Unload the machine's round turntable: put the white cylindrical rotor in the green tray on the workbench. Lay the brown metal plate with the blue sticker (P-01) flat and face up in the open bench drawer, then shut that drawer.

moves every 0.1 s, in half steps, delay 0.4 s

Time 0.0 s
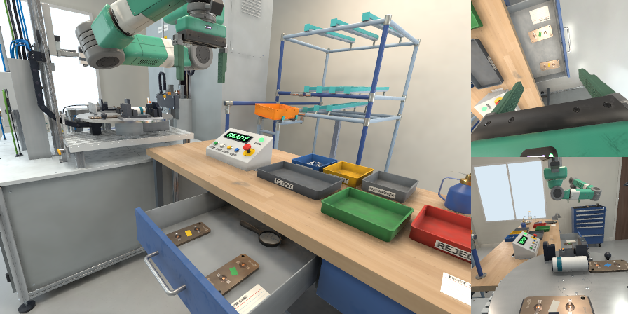C517 R476500398500600499424499435110e402478423

hold
E509497
E530490
E562479
E596467
E625457
E644451
E652448
E646451
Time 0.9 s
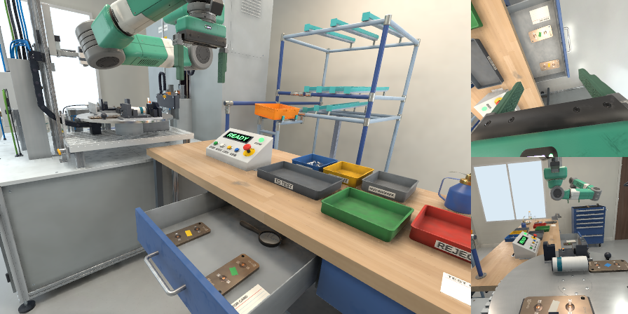C517 R476500398500600499424499435110e402478423

E627457
E598467
E563479
hold
hold
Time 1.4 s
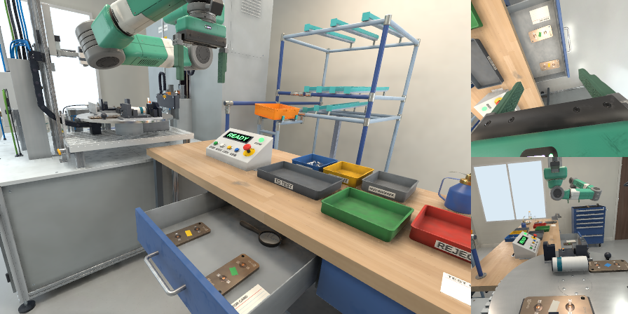C517 R476500398500600499424499435110e402478423

hold
hold
hold
hold
hold
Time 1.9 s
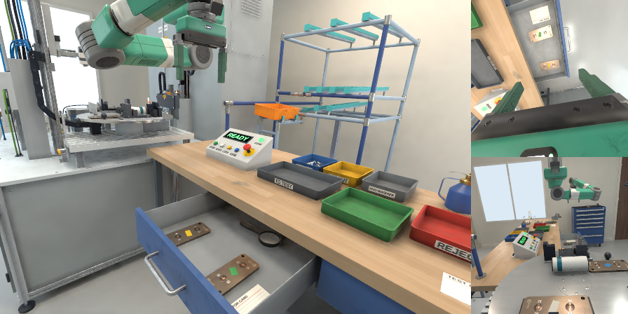C517 R476500398500600499424499435110e402478423

B500500496
B500500487
B500500475
B500500463
B500500452
B500500443
B500500435
B500500429
